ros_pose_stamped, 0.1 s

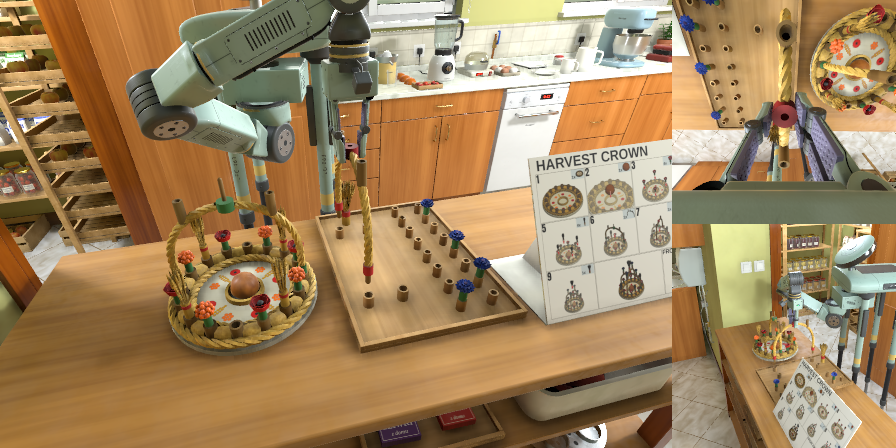R 529 220 284, 0 0 -100, 25 -97 0, 27. Base. Camera 1153 221 522, -84 -4 -54, -3 100 -4
pose: {position: {x: 0.5290, y: 0.2202, z: 0.2840}, orientation: {x: 0.992, y: 0.128, z: 0.001, w: 0.000}}
gripper: {position: 0.0270}
base: {forward: 0.0000, left: 0.0000, turn_left: 0.000}

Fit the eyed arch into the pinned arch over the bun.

pose: {position: {x: 0.5358, y: 0.2110, z: 0.3140}, orientation: {x: 0.993, y: 0.119, z: 0.001, w: 0.000}}
gripper: {position: 0.0175}
base: {forward: 0.0000, left: 0.0001, turn_left: 0.000}
